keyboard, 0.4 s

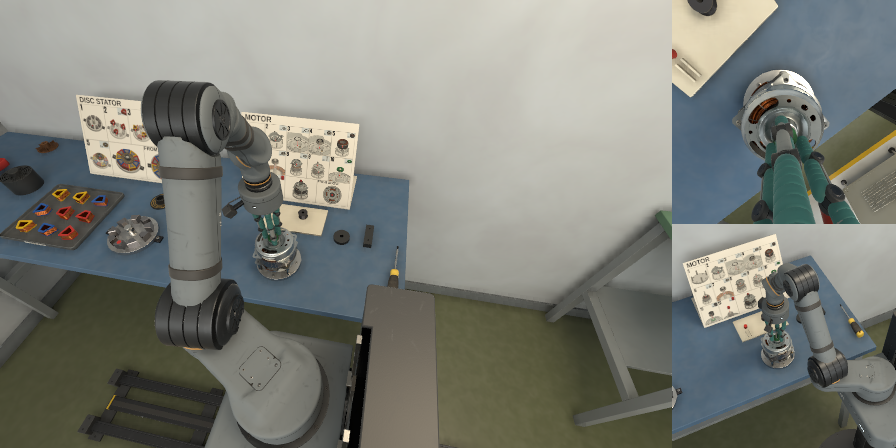R -182 678 539, 0 100 0, 99 0 -17, 28. Base. Camera 816, 0 76 65, 100 0 0

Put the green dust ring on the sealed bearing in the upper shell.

> f3 x16
